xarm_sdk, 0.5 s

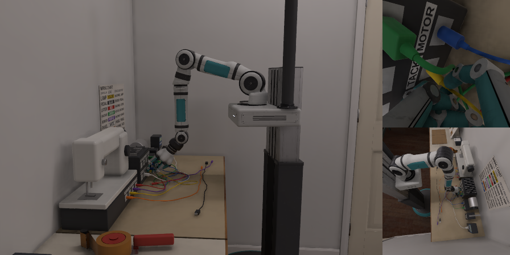R 572 -123 40, 64 -4 -77, -59 62 -52, 23, tips 0 25 113, 9 -4 135, -16 -19 80, -6 7 136, -28 -9 147. Base. Camera 384 1657 561, -1 -99 -15, -100 1 0
arm.set_servo_cartesian([571.6, -123.4, 40.4, -145.8, 22.1, -122.1])
arm.set_gripper_position(124)
arm.move_thumb(0.0, 24.9, 113.0)
arm.move_index(9.4, -4.0, 135.3)
arm.move_middle(-15.7, -18.8, 79.8)
arm.move_ring(-6.1, 6.9, 136.2)
arm.move_little(-27.5, -9.2, 147.0)
base.move(0.0, 0.0, 0.0)

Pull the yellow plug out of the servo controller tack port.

arm.set_servo_cartesian([555.1, -121.7, 39.7, -145.8, 22.1, -122.1])
arm.set_gripper_position(112)
arm.move_thumb(0.0, 28.3, 106.7)
arm.move_index(7.0, -1.7, 133.4)
arm.move_middle(-11.9, -16.7, 93.1)
arm.move_ring(-3.7, 4.9, 134.2)
arm.move_little(-28.0, -9.4, 147.2)
